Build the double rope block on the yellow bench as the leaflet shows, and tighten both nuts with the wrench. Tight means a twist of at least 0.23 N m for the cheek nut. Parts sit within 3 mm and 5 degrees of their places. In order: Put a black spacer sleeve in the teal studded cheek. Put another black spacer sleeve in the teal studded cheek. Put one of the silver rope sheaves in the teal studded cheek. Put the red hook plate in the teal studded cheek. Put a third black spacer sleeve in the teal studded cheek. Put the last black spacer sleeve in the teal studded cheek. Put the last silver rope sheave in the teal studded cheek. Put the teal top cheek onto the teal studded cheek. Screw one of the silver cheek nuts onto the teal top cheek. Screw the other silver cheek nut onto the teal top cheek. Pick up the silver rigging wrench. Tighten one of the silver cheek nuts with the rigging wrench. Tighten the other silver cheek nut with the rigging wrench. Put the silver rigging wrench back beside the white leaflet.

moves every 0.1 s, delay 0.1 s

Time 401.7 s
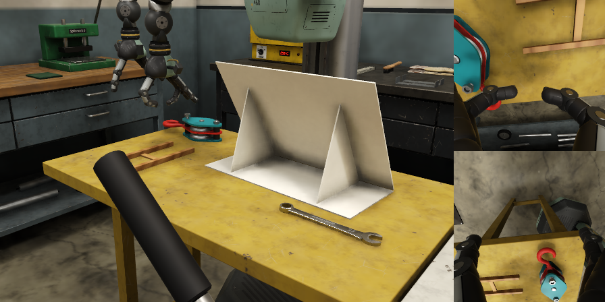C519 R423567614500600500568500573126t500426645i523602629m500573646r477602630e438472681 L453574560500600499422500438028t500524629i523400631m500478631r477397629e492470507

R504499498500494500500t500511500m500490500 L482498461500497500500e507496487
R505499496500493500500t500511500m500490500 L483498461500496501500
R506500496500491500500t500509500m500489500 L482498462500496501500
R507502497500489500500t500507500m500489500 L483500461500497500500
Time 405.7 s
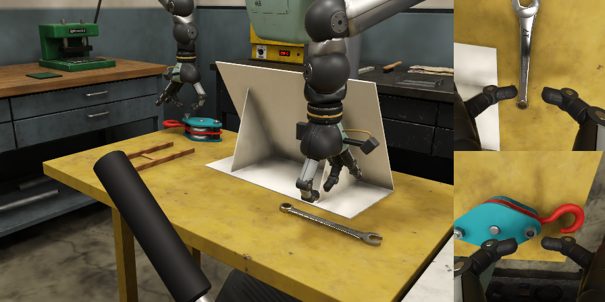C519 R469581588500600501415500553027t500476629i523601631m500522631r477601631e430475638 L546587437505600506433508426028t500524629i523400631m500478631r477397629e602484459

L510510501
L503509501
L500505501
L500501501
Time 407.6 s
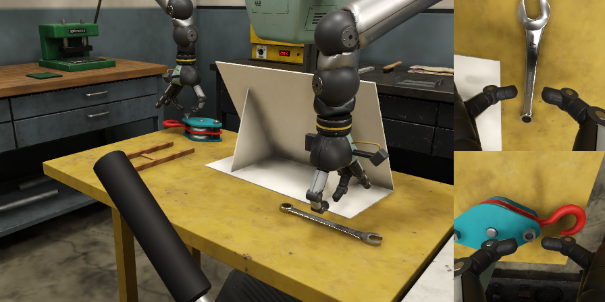C519 R469584588500600500415500553027t500476629i523601631m500522631r477601631e430477639 L549592437505600506433508426028t500524629i523400631m500478631r477397629e604485460

R500507501
R501505501500501500500
R501504501
hold
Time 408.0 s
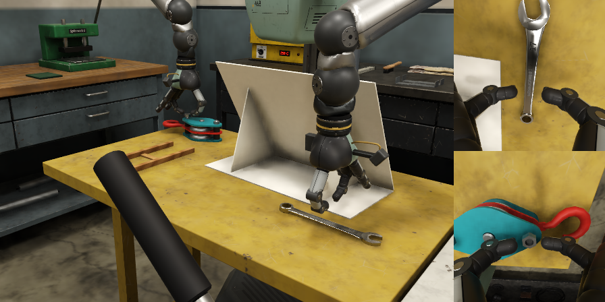C519 R469587588500600499416500554027t500476629i523601631m500522631r477601631e430479639 L549592437505600506433508426028t500524629i523400631m500478631r477397629e604485460

R500501502
hold
hold
hold
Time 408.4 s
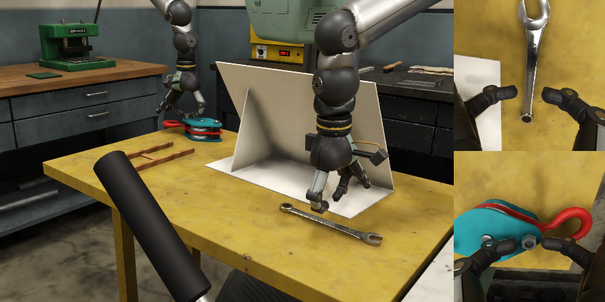C519 R469588588500600500416500554027t500476629i523601631m500522631r477601631e430480639 L549592437505600506433508426028t500524629i523400631m500478631r477397629e604485460

R501499501500499500500
Rt500502500i500502498m500498500r500502498
R500499501500499500500t500505500m500495500
hold
Rt500504500m500495500
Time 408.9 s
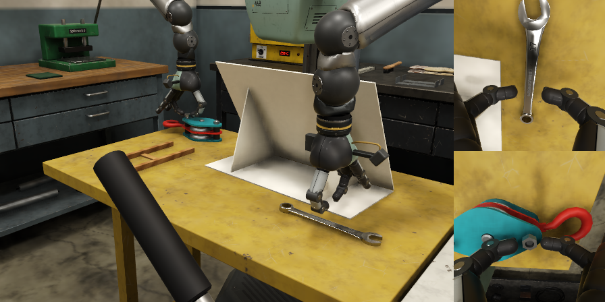C519 R469587588500600500415500553024t500478629i523600631m500520631r477600631e430480638 L549592437505600506433508426028t500524629i523400631m500478631r477397629e604485460

Rt500503500m500495500
R501500501t500503500m500495500
Rt500503500m500495500
Rt500504500m500500499
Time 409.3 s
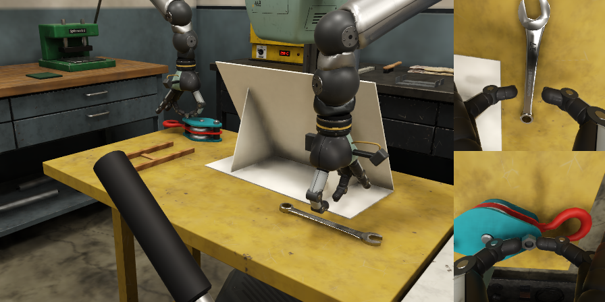C519 R469588588500600500415500553015t500482629i523600632m500515631r477600631e430480638 L549592437505600506433508426028t500524629i523400631m500478631r477397629e604485460

Rt500500499m500498499
Rt500501498i500501499m500495497r500501499
Rt500503497i500498502m500491496r500498502
Ri500495504m500490495r500495504
Rt500504498i500493505r500493505
Ri500493505m500491496r500493505
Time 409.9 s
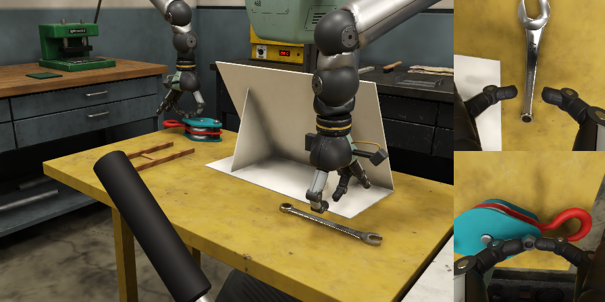C519 R469588588500600500415500553012t500483629i523596635m500514630r477597634e430480638 L549592437506600506433508426028t500524629i523400631m500478631r477397629e604485460

Ri500493505r500493505
R501499501499501501500i500493504r500493504
R501499501499505501500i500493504r500493504
R501499501500510500500
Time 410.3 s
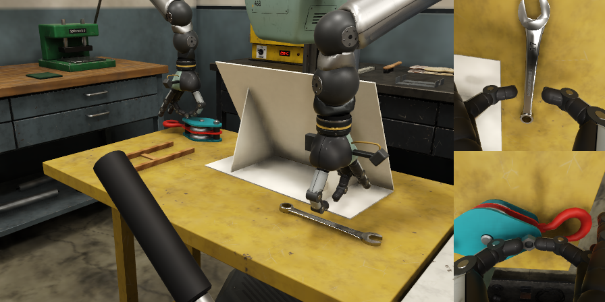C519 R469588588500600499416500554012t500484629i523588640m500513630r477588640e430480639 L549592437505600506433508426028t500524629i523400631m500478631r477397629e604485460

R501499501500517500500i500495503r500494503
R501499501500522500500i500495503
R501499501500524500500
R501499501500525500500i500498501r500496502
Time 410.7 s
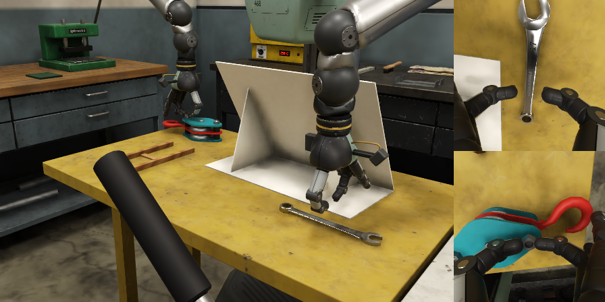C519 R469588588500600499434500575012t500483629i523582644m500513630r477581644e430481639 L549592437505600506433508426028t500524629i523400631m500478631r477397629e604485460

R501499501500525500500
R501500501500525500500
R501499501500525500500e500501499
R501499501500524500500
